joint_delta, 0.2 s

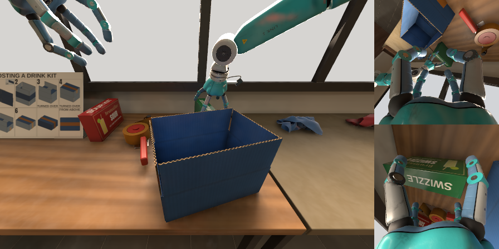R joints 89 46 -105 77 -95 49 105, 610 -253 150, 34 -3 -94, -60 76 -24, 126, tips 0 -73 123, 72 0 123, 0 73 123, -72 0 123. L joints 115 52 -111 93 -27 46 120, 479 71 352, -3 -57 -82, 4 82 -57, 55, tips 0 34 123, 34 0 123, 0 -34 123, -34 0 123. Torso joints 525. Base. Head -16 30. Camera 163 -25 344, 83 -24 -50, -27 -96 0

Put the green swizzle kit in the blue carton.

R489493498490494491501499t500500500i500500500m500500500r499500499 L500500500500500500500501t500500500i500500500m500500500r499500501 B500500500
